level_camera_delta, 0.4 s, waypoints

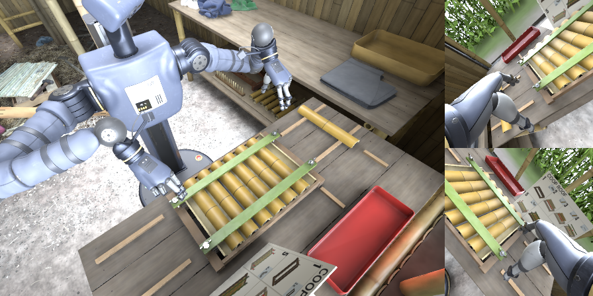R -203 594 333, 0 100 0, 84 0 -54, 96, tips 15 -12 123, 24 105 125, 6 106 125, -10 40 67, -21 39 60. L 152 579 682, 0 100 0, -55 0 83, 96, tips 15 12 123, 23 -105 124, 6 -106 125, -10 -40 66, -21 -39 60. Base. Camera 1552, -5 79 62, 100 7 0

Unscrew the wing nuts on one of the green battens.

R500546501500500500465t500522501i500476501m500479500r500500500l500500500 L503527444500474500465t500478501i501524501m500521500r500500500l500500501 B500500500
